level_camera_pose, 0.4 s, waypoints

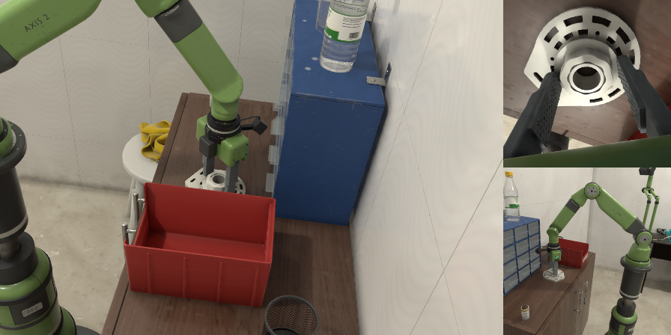R 5 748 823, 0 100 1, 65 0 -76, 61. Camera 776, 6 65 76, 100 -10 0
R501687456500600501565500424061

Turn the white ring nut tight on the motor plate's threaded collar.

R501686456500600501577500436061
